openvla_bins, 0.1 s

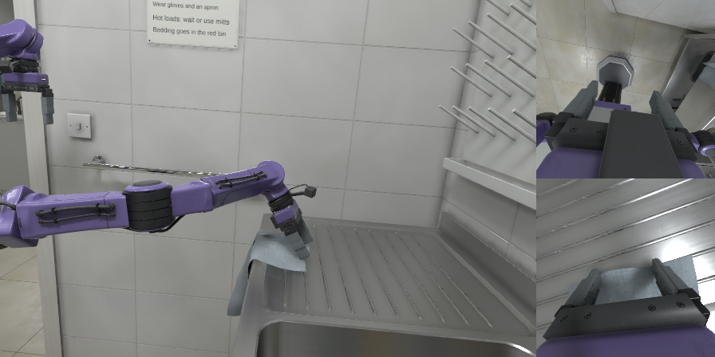R 100 182 943, 47 88 9, -21 21 -95, 90. L -656 -165 961, -7 97 23, 100 8 -5, 94. Camera 1302, 7 -97 -23

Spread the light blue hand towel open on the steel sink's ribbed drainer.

118 127 129 130 124 137 244 128 128 128 128 128 128 255
